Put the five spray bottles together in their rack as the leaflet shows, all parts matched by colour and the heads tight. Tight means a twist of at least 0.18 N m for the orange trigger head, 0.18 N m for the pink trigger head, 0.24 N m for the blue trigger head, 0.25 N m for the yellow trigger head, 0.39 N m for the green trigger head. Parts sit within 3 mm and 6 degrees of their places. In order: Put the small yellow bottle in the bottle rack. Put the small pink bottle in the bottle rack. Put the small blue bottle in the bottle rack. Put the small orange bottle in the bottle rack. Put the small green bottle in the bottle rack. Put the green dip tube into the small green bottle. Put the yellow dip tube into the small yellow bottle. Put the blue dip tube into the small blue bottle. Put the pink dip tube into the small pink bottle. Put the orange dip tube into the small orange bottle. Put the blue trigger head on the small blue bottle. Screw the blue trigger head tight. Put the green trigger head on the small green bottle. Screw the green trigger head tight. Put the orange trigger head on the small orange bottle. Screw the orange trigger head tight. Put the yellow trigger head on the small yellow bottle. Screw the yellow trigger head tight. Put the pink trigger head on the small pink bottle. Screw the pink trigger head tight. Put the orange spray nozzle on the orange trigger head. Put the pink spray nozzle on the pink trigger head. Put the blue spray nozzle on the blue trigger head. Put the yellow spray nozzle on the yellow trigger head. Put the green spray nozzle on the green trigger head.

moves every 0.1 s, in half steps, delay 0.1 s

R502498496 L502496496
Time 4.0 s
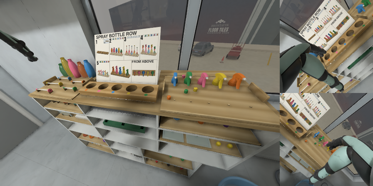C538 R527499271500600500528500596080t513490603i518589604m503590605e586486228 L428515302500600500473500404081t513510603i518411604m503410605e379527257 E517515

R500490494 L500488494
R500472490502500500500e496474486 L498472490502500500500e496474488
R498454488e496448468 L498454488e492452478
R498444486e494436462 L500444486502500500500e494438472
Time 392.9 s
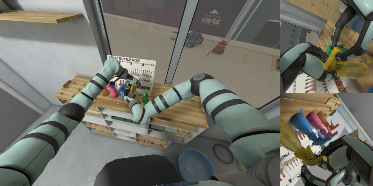C547 R490612356518502598402512517019t512523604i520554605m506555606e565566319 L494613368506594533401500517033t513483604i517438606m504438605e435588298 E494545

hold
hold
hold
hold
R500496494t500501500i500498500m500498499 L500492496
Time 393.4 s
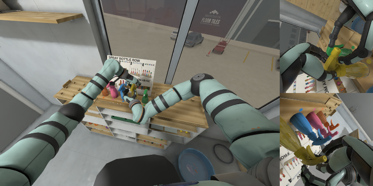C547 R490612356518502598402512517032t512517604i520562605m506562606e565566319 L494613368506594534401500517033t513483604i517438606m504438605e435588298 E494545

R498496484 L500482492
R501500474498502504500 L504468486
R513506466494508510500e508526494 L513456480500502500500
R533518465488516518500e524540487 L537458475500504500500
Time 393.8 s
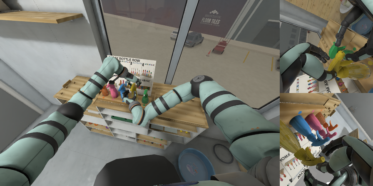C547 R491613351520505598402509520029t512518604i520560605m506560605e566569318 L495608366506594533401500517033t513483604i517438606m504438605e434586299 E494545

R555530471481526529500e543560479 L565472472500506500500
R573536474477532537500e557566470 L577502472500508498500e538494505
R583542478475536541500e565564462 L567534478500508498500e534506499
R586542480473536543500e567556456 L546548485502508500500
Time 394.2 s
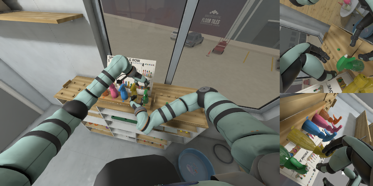C547 R504621346535527590408492538029t512518604i520560605m506560605e575579314 L509607362508594533402500522033t513483604i517437606m504438605e439585300 E494545

R586542480473536543500e571546454 L524550489502506500500
R585536478473538541500e571532452 L508534494
R589528478473538541500e575518450
R592522482473536541500e579502450
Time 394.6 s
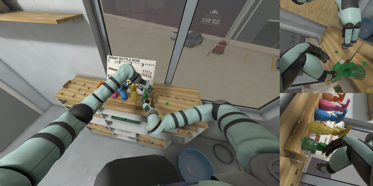C547 R527632341544562565432476569029t512518604i520560605m506560605e595590302 L514617361509594534403500525033t513483604i517437606m504438605e444589298 E494545

R592522486473536543500e577490452
R586522502473538543500e567476460
R577524526473538541500e551466473
R563526552473536541500e534462487
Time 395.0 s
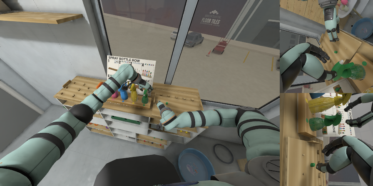C547 R544638341536584540458476588029t512518604i520560605m506560605e608587295 L513616361509594534403500525033t513483604i517437606m504438605e444589299 E494545

R554530573471536541500e516468502
R548530581473536541500e506476508
R544528581475534541500
R538520567479528535500
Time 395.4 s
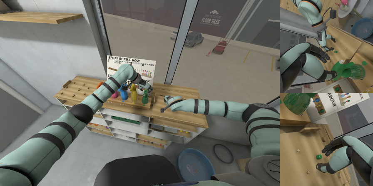C547 R556647359511599508494493600029t512518604i520560605m506560605e613580294 L513616361509594534403500525033t513483604i517437606m504438605e444589298 E494545

R527512545487520524500
R515506524492510512500
R502500508498504504500
hold
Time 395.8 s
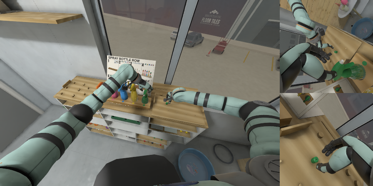C547 R560649366500600500505500600029t512518604i520560605m506560605e611579296 L513616360509594534403500525033t513483604i517437606m504438605e443589298 E494545

hold
hold
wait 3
R498498496
hold
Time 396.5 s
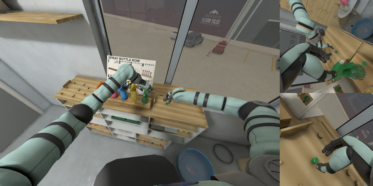C547 R560650366500600500505500600029t512518604i520560605m506560605e611579296 L513616361509594534403500525033t513483604i517437606m504438605e444589298 E494545

R498496498
hold
R498498498 L498500498
R496512498 L498508500
R494526498t500502500i500498500m500498500 L498518502498502500500
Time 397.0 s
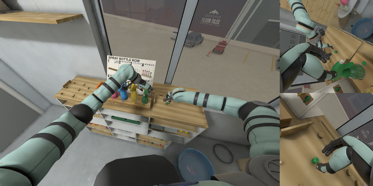C547 R559651366500600500505500600029t512518604i520560605m506560605e611580296 L513618361509594534403500525033t513483604i517437606m504438605e444589298 E494545

R494528498t501503500m500499500 L498528508
R496524498500498500500t500501500m500499500 L500534510t500498500i501502499m500502500
R498512498t500503500i500498500m500499500 L500528506t501491499i500507499
R498502496500500500500t501508498i500495499m499496499 L500516504t500499500i500502500
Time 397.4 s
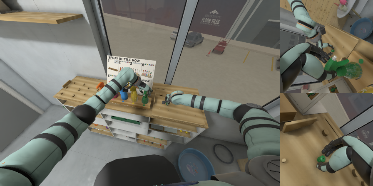C547 R559657366500600500504500600025t513520604i519558605m506559605e609584295 L514625363509594532403500526029t513481604i518440605m504439605e447590298 E494545

Rt500504500i501495500m500496500 Lt500497500i500503500m500504500
Rt500503500i500495500m500496500 Lt500498500i500504500m500504500
Ri500496500m500497501 Lt500497500i500504500m500504500
Rt500502501i500495500m500496501 Lt500497500i500504500m500504500
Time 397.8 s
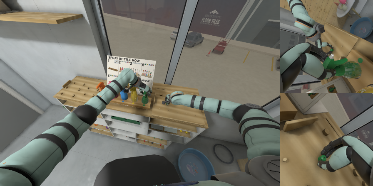C547 R559657366500600500504500600016t513525604i520552605m506555605e609584296 L514626364509594533403500526022t513478604i517444605m504443605e448590298 E494545

Rt500503500i500495500m500496500 Lt500497500i500504500m500504500
Rt500504500i500495500m500495500 Li500504500m500504500
Rt499500500i500499500m500494500 L498498496t499497500i500504500m500504500
Rt500503499i500498499m500499499 Lt499502500i500499500m500505500
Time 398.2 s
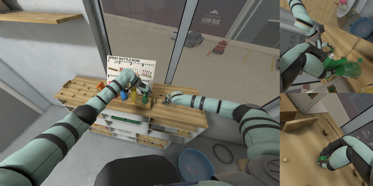C547 R559657366500600500504500600010t513526605i520548606m506550606e609584296 L514626363509594533403500526016t513476604i517448605m504447605e447590298 E494545

Rt501509497i499496498m500498498 Lt501487496i500508497m500503498
Rt501512496i499495498m500497497 Lt503473489i499517493m500507496
Rt501511497 Lt505463480i499523488m500511494
R498494498m499495498 L498496498t505466482
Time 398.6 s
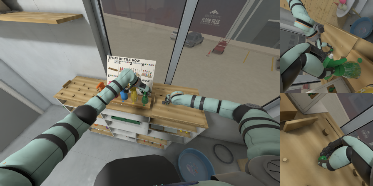C547 R559657366500600500504500600009t513528604i520547605m506550605e609584295 L514626363509594533403500526012t513473603i517450605m503448605e447590298 E494545

R498482498 Lt505466481i500524488m501512494
R498468496 Lt504466482i499524488
R492456482502498496500
R483450464506494492500i499494498
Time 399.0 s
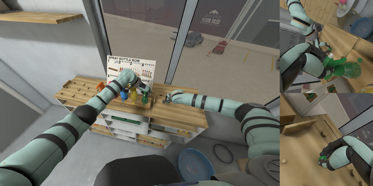C547 R558651364501600501503499600008t513528604i520547605m505550605e611581295 L514626363509594533403500526011t513473604i518450605m504448605e447590298 E494545

R470458437510488486500t501511497e516484492
R460468413511484480500t501512496i498494498m500494497
R453474403513482476500t501513496i498494498m500493497
R448476407513480476500
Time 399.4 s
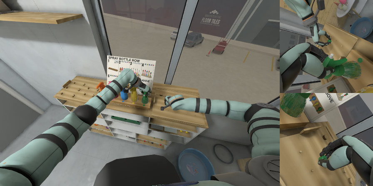C547 R551644348514598511492490599007t513528604i520547605m505550605e614581292 L514626364509594533403500526011t513473604i518450605m504448605e447590298 E494545

R434472436513482476500
R421466468515482476500
R418466492517478474500e431528544
R422468506519474467500e429516546
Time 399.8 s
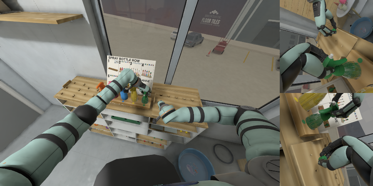C547 R536637339529592527474481595007t513529604i520546605m505550605e603588298 L514626364509594533403500526011t513473604i518450605m504448605e448590298 E494545

R440474508523470461500e441508538
R458480503527466459500e457498529
R466482499529464457500e465492525
R470484499529464457500e467484525 Lt506466481
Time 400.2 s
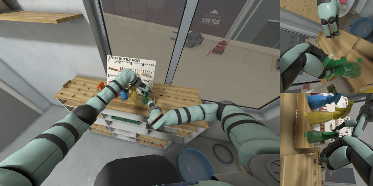C547 R526632341544572554445475579006t514529604i520545605m505551605e593588304 L514626363509594533403500526011t513473604i518450605m504448605e448590298 E494545

R470486501529464455500e467478527
R470484501529464455500e467472529
R470484501529464457500t499512496e469466529
R472486503527464457500e469464527
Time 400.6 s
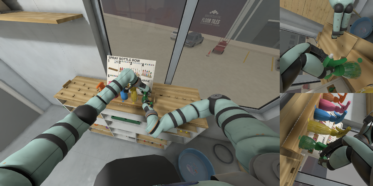C547 R520628343544540580418482554006t513529604i520545605m505551605e585583310 L514626364509594533403500526011t514473604i518450605m504448605e448590298 E494545

R474484503529464455500e467458527
R474484503529466457500e465456527
R474486509525470461500e463452525
R474490515519474467500
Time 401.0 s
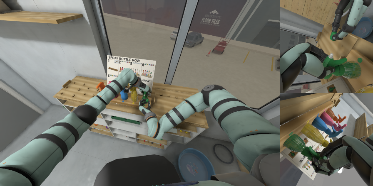C547 R514624344529508596404502529006t513529604i520545605m505551605e577573316 L514626364509594533403500526011t514473604i518450605m504448604e448590298 E494545

R478490519511484480500
R484494516
R492496510
R498496502500500500500
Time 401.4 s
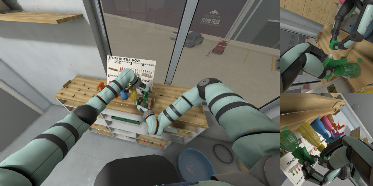C547 R510624348522500598403509522006t512529604i520545605m505551605e574569317 L514626364509594533403500526011t514473604i518450605m504448604e448590298 E494545

hold
hold
R500500500i499497499m500491496
R500504502500498500500
R500506506
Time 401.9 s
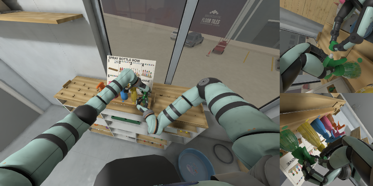C547 R510624349522500598403509522006t512529604i520545605m505551605e573569317 L514626364509594533403500526011t514473604i518450605m504448604e448590298 E494545

R502504508500498500500
R502502506
R502498506
R500496506
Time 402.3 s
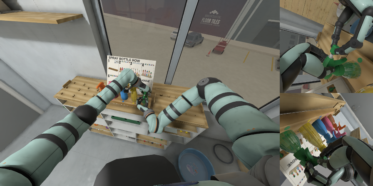C547 R510625351520500598402509520007t512529604i520545605m505551605e573569317 L514626364509594533403500526011t514473604i518450605m504448604e448590298 E494545

R500496508 L498496494
R502496508
R502496508 L498496492
R502496508
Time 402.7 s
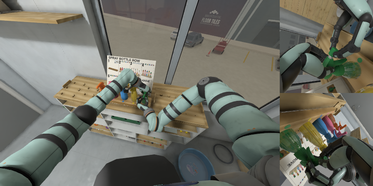C547 R511625352520500598402509520006t512529604i520545605m505551605e573568317 L514626363509594533403500526011t513473603i518450605m504448605e447590297 E494545

R504494508
L498496492
R502498504
R502500506
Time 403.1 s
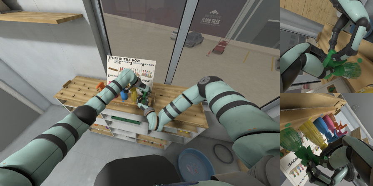C547 R511625353520500598402509520006t512529604i519545605m505551605e573568317 L514626363509594533403500526011t513473603i518450605m504448605e447590297 E494545

R502500506
R502498506
hold
R502498502 L500496496
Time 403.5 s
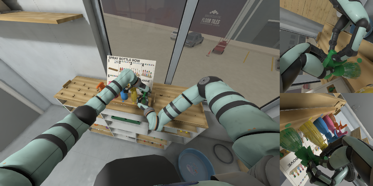C547 R511625353520500598402509520006t512529604i519545605m505551605e573568318 L514626363509594533403500526011t512473603i518450605m504448605e447590297 E494545

R500498496t502512496 L500496498t506473488i499518492m500510496
R500498494e494496502 L500496498t502490497i499506498m500503499
R500498494 Lt499500500i498499500m500499500
L498498498t498501500i496498500
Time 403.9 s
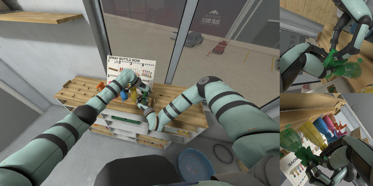C547 R511625353520500598402509520006t512529604i519545605m505551605e573568318 L514626363509594533403500526013t514474604i521450605m504448605e448590298 E494545

R500498498 Lt498501500i499498500m500498500
Lt499502500i499498500m500498500
R500498500 Lt499506500i499495500m500494500
Lt500509500i499491500m500492500
Lt500507500m499494500
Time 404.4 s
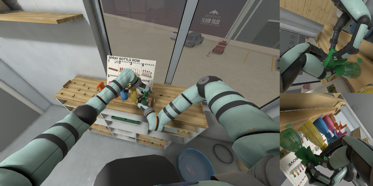C547 R511625353520500598402509520006t512529604i519545605m505551605e573567318 L514626364509594533403500526020t513477604i518446605m504444605e448590298 E494545

Lt500503500
hold
hold
hold
R502498500500496500500
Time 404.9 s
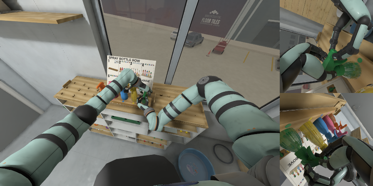C547 R511625353520500598402509520006t512529604i519545605m505551605e573567318 L514626364509594533403500526033t512483604i518438605m503438605e448590298 E494545

R504498500498494498500
R504498500498494498500
R502498500
R500498500
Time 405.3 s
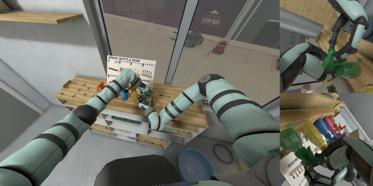C547 R511625353517501599402510516006t512529604i519545605m505551605e574565318 L514626364509594533403500526033t512483604i518438605m503438605e448590298 E494545

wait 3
Rt502512496i500498499m499490495
Rt501506498i500499500m500495498
Rt499500500i499500500m501500500
Rt500499500i500501500m500501500
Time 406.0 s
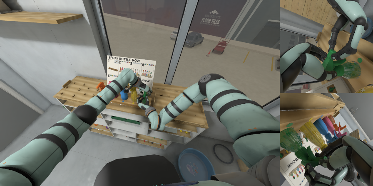C547 R511625353517501599402510517008t512528604i519545605m506552605e574565318 L514626364509594533403500526033t512483604i518438605m503438605e448590298 E494545

Rt500499500i500502500m500502500
Rt501498500i500503500m500502500
Rt500497500i500503500m500502500
Rt500492500i500512500m500508500
Rt500491500i500513500
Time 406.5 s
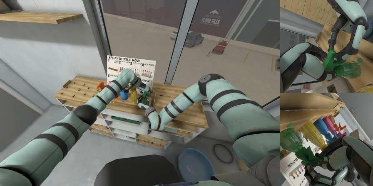C547 R511625353517501599402510516014t512525604i519549605m505555606e573565318 L514626363509594533403500526033t512483604i518438605m503438605e448590298 E494545

hold
hold
hold
hold
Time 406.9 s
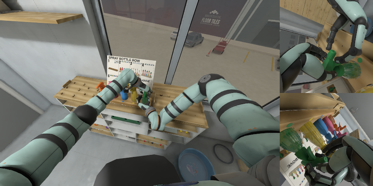C547 R511625353517501599402510516031t512517604i519561605m505562606e573565318 L514626363509594533403500526033t512483604i518438605m503438605e448590298 E494545

R498496492t501501500i501499500m500498499 L498492496
R498496484 L498484492
R501498476498502502500m500499500 L494472486
R513498468494508508500 L487458478
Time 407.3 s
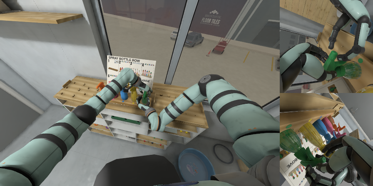C547 R512625350517502598402509517029t513518604i520560605m505560605e575566317 L513623362509594533403500526033t512483604i518438605m503438605e446590298 E494545

R533496463488516518500 L477446469e456496503
R557498467481524529500e559520478 L465440455e438494502
R573498474475530537500e571514472 L455436445
R583498478473536541500e579512464 L448434439
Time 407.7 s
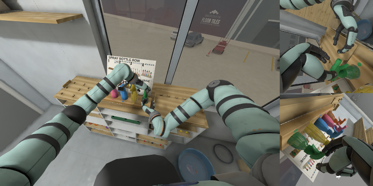C547 R524626344532522592406494534029t513518604i520560605m505561605e587571313 L506610353509594534403500525033t512483604i518438605m503438605e433589297 E494545

R587500478473536543500e583506458 L439438446
R587498478473536543500e581496454 L431448458
R590498480473538541500e577484452 L421462478
R590500482473538541500e573470450 L410480500
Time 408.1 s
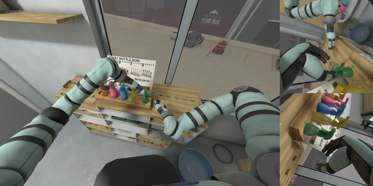C547 R544627340543554572425477562029t513518604i520560605m505561605e606569304 L492599344509594534403500525033t512483604i518438605m503438605e417587294 E494545

R590500482473536543500e571458444 L400490515
R592498480473536543500e566448438 L395496523
R592498480471536541500e562440432 L395498525
R592500480471536541500e556434427 L397496525
